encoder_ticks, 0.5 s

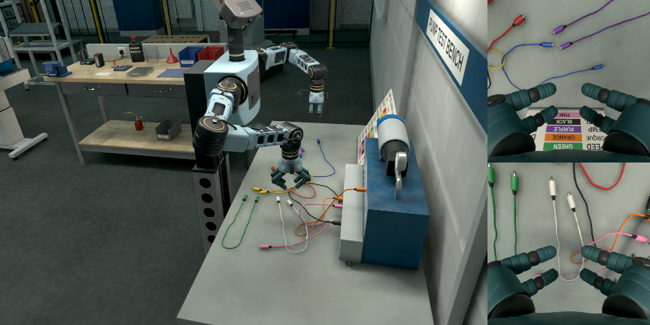R joints 78 89 -99 138 74 -75 36, 308 -295 135, 0 1 -100, 96 27 0, 28, tips 19 -22 109, 19 23 109, -19 23 109, -19 -23 109. L joints 75 73 -84 134 81 -87 -30, 351 237 185, 0 0 -100, 1 100 0, 29, tips 19 23 109, 19 -23 110, -19 -23 110, -19 23 110. Torso joints 812. Base. Camera 482 -1443 917, -25 83 -50, 97 25 -6
2930,3056,917,3618,2884,1190,2457,28,19,-22,109,19,23,109,-19,23,109,-19,-23,109,2902,2875,1094,3567,2970,1059,1710,29,19,23,109,19,-23,110,-19,-23,110,-19,23,110,812,0,0,2048

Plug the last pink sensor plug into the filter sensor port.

2909,3227,931,3581,2923,1232,2721,29,19,-22,109,19,23,109,-19,23,109,-19,-23,109,2902,2875,1094,3567,2970,1059,1710,29,19,23,109,19,-23,110,-19,-23,110,-19,23,110,812,0,0,2048
